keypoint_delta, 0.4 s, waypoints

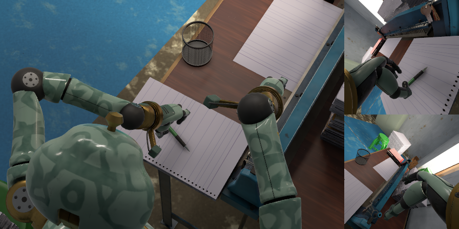R 163 969 464, 0 100 0, 54 0 84, 81, tips 13 -10 103, 18 89 104, 3 90 105. L -12 1237 541, 0 100 0, -78 0 -63, 15, tips 14 -20 90, 14 -59 91, 5 -37 62. Camera 1309, -1 91 42, 100 1 0

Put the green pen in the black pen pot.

R500500500500500500500500500 L510550493500500501501500500t501500500i500500500m500501500
